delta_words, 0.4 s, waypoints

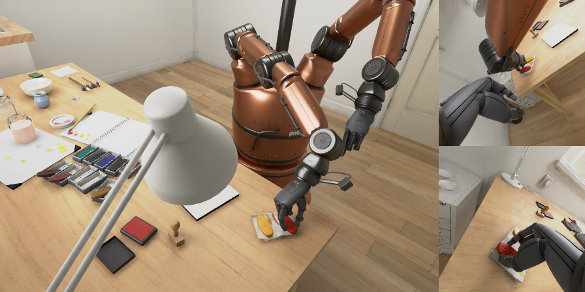R 194 576 477, 10 96 -26, -93 0 -36, 12, tips 13 21 104, 13 55 105, 6 38 53, -8 36 47. L 352 460 641, -8 100 -5, 49 8 87, 9, tips 12 -24 105, 13 -55 106, 5 -36 62, -8 -34 55. Camera 594, 2 58 81, 100 -3 0

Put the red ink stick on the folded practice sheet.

R down 8 tipaway 0 close 12t501510497i501489497m500500500r500500500 L right 0 close 1t500500500i500501499m500500500r500500500
